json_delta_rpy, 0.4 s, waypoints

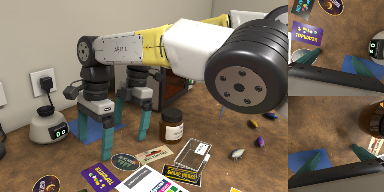R 794 50 15, 4 20 -98, -98 19 0, 110. L 818 177 14, 3 12 -99, 98 -18 0, 110. Camera 418 501 379, 53 -75 -39, -81 -58 2

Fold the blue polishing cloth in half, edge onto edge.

{"right": {"position": {"x": 0.0, "y": -0.1, "z": 0.0}, "rotation": {"roll": -0.4, "pitch": 0.5, "yaw": 0.5}}, "left": {"position": {"x": 0.0, "y": -0.1, "z": 0.0}, "rotation": {"roll": 0.1, "pitch": 0.3, "yaw": 0.6}}}
